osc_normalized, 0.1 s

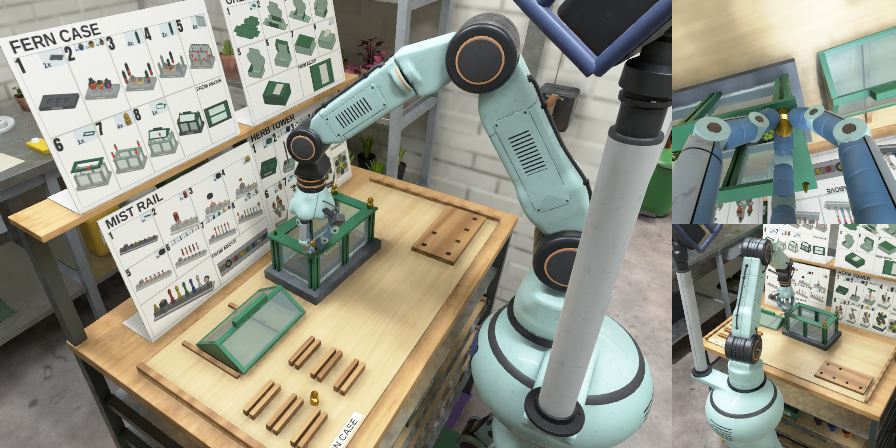R 478 103 164, 0 0 -100, 75 66 0, 9, tips 0 -13 145, 11 6 146, -10 5 146. Base. Camera -25 793 810, 44 -69 -57, -84 -54 0

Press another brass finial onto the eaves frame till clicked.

[0.002, -0.001, -0.005, 0.000, 0.000, 0.000, 0.80, 0.000, -0.013, 0.002, 0.010, 0.007, 0.002, -0.010, 0.007, 0.002, 0.000, 0.000, 0.000]
